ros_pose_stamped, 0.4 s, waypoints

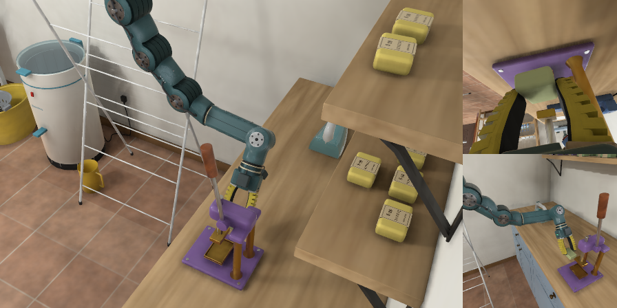R 470 -209 89, 1 -62 -78, 100 4 -2, 43. Camera 838 -987 1110, -33 66 -67, 88 47 2
pose: {position: {x: 0.4703, y: -0.2091, z: 0.0886}, orientation: {x: 0.651, y: 0.684, z: -0.236, w: 0.230}}
gripper: {position: 0.0431}

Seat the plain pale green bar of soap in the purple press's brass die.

pose: {position: {x: 0.4687, y: -0.2503, z: 0.0782}, orientation: {x: 0.667, y: 0.662, z: -0.243, w: 0.241}}
gripper: {position: 0.0342}
